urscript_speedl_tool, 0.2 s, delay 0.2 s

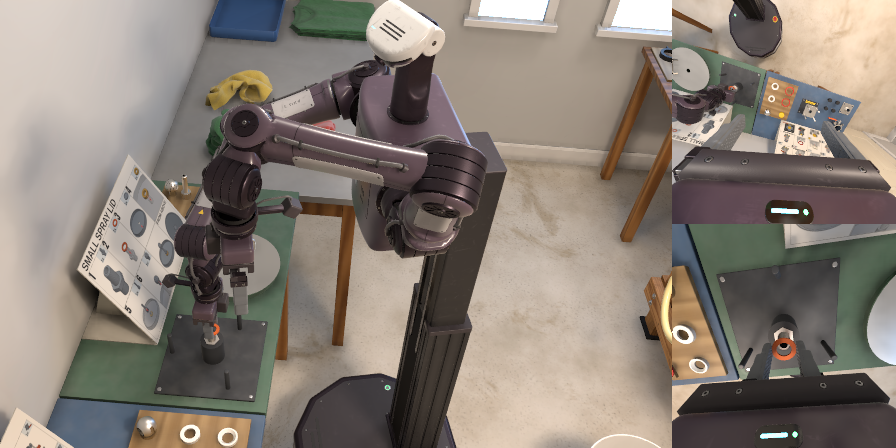R -226 1356 1041, 0 100 0, 9 0 100, 34. L -113 868 765, 0 100 0, 16 0 -99, 110. Base. Camera 1476, 4 69 72, 100 -5 0

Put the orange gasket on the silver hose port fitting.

speedl(in_tool([0.002, 0.000, 0.054, 0.00, 0.00, 0.00]), a=5) # right
rq_move(190) # right
speedl(in_tool([0.003, 0.001, -0.001, 0.00, 0.00, 0.00]), a=5) # left
rq_move(0) # left
set_base([0.000, 0.000, 0.00])
